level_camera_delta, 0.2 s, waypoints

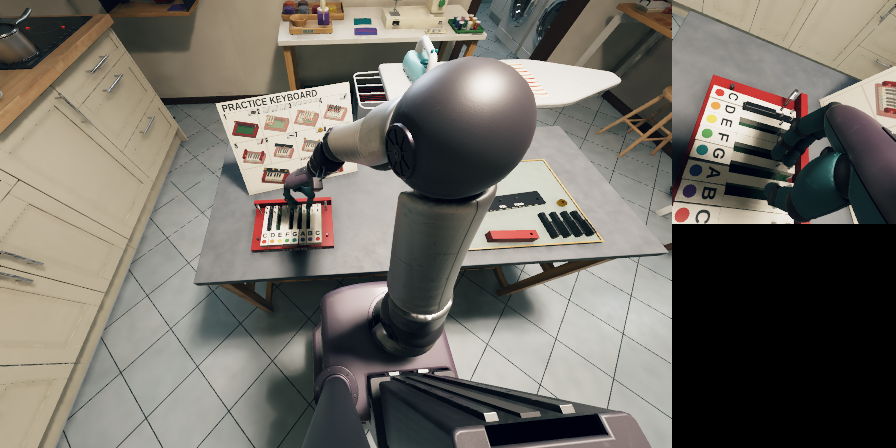R -102 551 384, 1 99 -15, -97 5 24, 23, tips 15 28 125, 23 65 125, 7 66 125, -10 41 66, -21 39 60. Base. Head -4 60. Camera 667, 0 87 50, 100 0 0

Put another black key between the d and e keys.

R590500500502531495500t500500500i500500500m500500500l500500500 B500500500
